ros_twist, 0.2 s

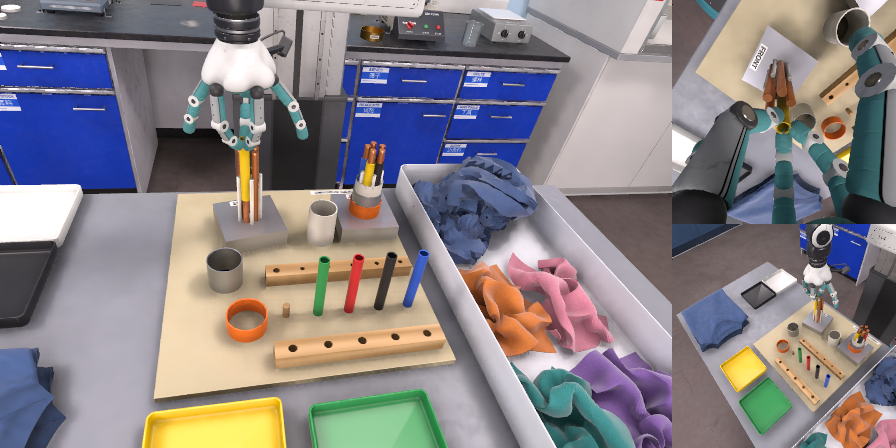R 387 -136 213, 1 3 -100, 98 -18 1, 10, tips 0 -14 146, 89 -29 145, 7 10 147, -8 10 146, -89 -29 146. Camera 995 -156 548, -74 23 -63, 21 97 11

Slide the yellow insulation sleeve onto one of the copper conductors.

twist: {linear: {x: -0.002, y: 0.003, z: -0.016}, angular: {x: 0.00, y: 0.00, z: 0.00}}
gripper: {position: 0.000}
thumb: {thumb_x: 0.000, thumb_y: 0.000, thumb_z: 0.000}
index: {index_x: 0.000, index_y: 0.000, index_z: 0.000}
middle: {middle_x: 0.000, middle_y: 0.000, middle_z: 0.000}
ring: {ring_x: 0.000, ring_y: 0.000, ring_z: 0.000}
little: {little_x: 0.000, little_y: 0.000, little_z: 0.000}
